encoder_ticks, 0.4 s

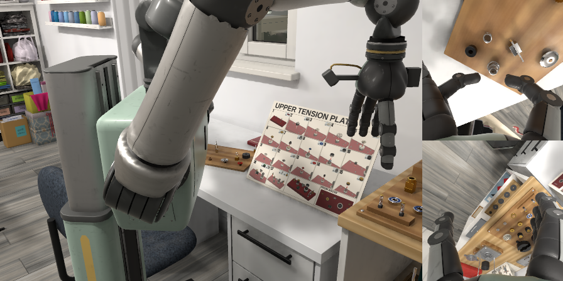R joints 155 18 -124 93 -84 59 59, 467 -131 377, 0 0 -100, 0 100 0, 126, tips 0 -75 145, 23 74 147, 0 74 147, -23 74 147. L joints 50 136 -114 74 -43 39 138, -150 776 43, 0 0 -100, 15 -99 0, 35, tips 0 27 129, 23 -103 129, 0 -26 130, -23 -103 129. Torso joints 564. Base. Camera 260 -788 629, -12 93 -35, 99 11 -4
3809,2252,642,3110,1093,2722,2724,126,0,-75,145,23,74,147,0,74,147,-23,74,147,2621,3594,755,2893,1557,2497,3617,35,0,27,129,23,-103,129,0,-26,130,-23,-103,129,564,0,0,2048

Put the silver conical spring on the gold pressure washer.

3808,2251,642,3109,1093,2722,2724,126,0,-75,145,23,74,147,0,74,147,-23,74,147,2627,3592,749,2893,1560,2492,3616,36,0,27,129,23,-102,130,0,-25,130,-23,-102,129,564,0,0,2048
